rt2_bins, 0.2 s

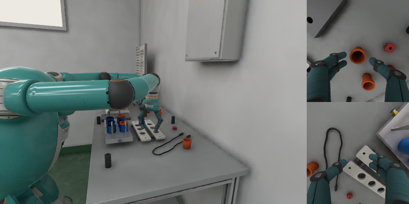R 539 -87 89, -3 2 -100, -71 71 3, 53, tips 0 -36 146, 12 34 147, -12 35 147. L 631 351 62, -2 -1 -100, 72 70 -3, 54, tips 0 36 146, 12 -35 147, -12 -35 147. Base. Camera 313 -817 390, 31 93 -22, 95 -31 2

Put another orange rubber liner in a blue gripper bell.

0 128 128 128 128 128 128 146 128 128 128 128 128 128 128 128 128 128 128 117 128 128 128 153 128 124 128 128 132 128 128 131 128 128 128 128
